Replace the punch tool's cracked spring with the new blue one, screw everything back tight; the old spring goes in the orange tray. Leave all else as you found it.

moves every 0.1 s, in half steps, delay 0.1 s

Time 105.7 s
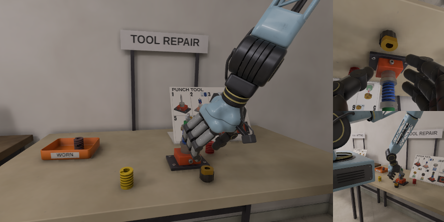C511 R532555372479585548407497464057t500460675i530540678m500540678r470540678e612401345

R507516481t500500501i500499500m500499500r500499500
hold
hold
Rt500498500
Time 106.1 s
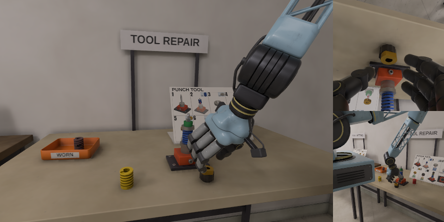C511 R533558369478585547407497463055t500460676i530538678m500538678r470538678e614404345

R500502500
R499506502500508500500
R499514502500516500500
R496520502500522500500
R495522504500526500500
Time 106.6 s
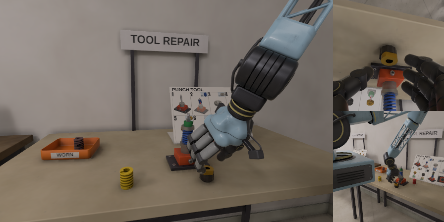C511 R533560369482585549405497470057t500459676i530538678m500539678r470539678e612408347

R494524505500522500500
R498526503500514500500t500502500i500499500m500499500r500499500
R499528502500508500500t500501500i500500501m500500501r500500501
R500526503t500504499i500498500m500498500r500498500
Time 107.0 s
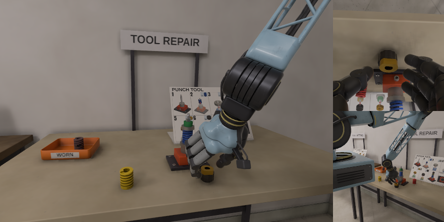C511 R532565370489585551401496484056t500459676i530538678m500538678r470538678e609415350

R499516502t500501500i500499500m500499500r500499500
Rt500501500
R501500498t500505500i500497500m500497500r500497500
Rt500501500i500499500m500499500r500499500
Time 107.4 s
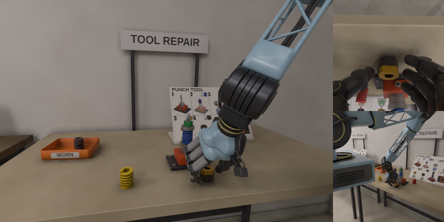C511 R532568370489585551401496485053t500461676i530537678m500537678r470537678e608417351

Rt500504500i500496500m500495500r500496500
Rt500506500i500493500m500493500r500493500
Rt500509500i500490500m500490500r500490500
Rt500511500i500489500m500489500r500489500
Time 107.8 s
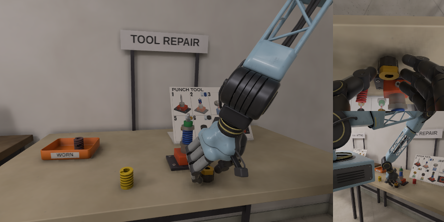C511 R532568370489585551401496485039t500468676i530530678m500530678r470530678e608417351

Ri500488500m500488500r500489500
Rt500498500i500489500m500501500r500489500
Rt500504498i500501499m500497498r500501499
Rt500509497i500502499m500495498r500502499
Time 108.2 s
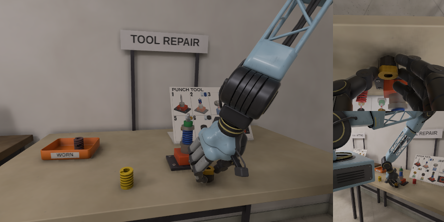C511 R532568370489585551401496485036t500469676i530519678m500528679r470519678e608417351

Rt500513496i500502499m500493498r500502499
hold
Ri500498499m500491498r500498499
Rm500490497
